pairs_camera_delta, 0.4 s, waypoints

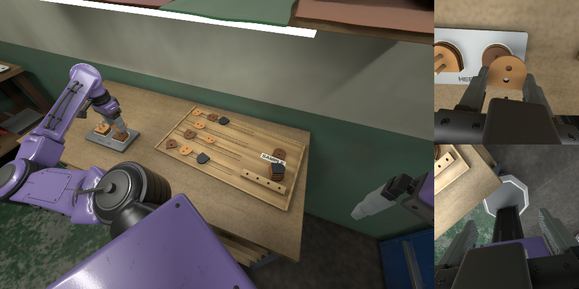R 254 130 241, 0 63 78, 64 59 -48, 94. L -406 -76 712, 2 64 77, 87 37 -32, 53. Base. Head 50 51. Camera 597, 0 -63 -78

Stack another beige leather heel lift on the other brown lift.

R: position x=+0 y=+0 z=+0 | L: position x=-20 y=+8 z=+10 rotation rx=+0.0 ry=-5.1 rz=-5.5 grip=-10 | base forward=+0 left=+0 turn_left=+0.0
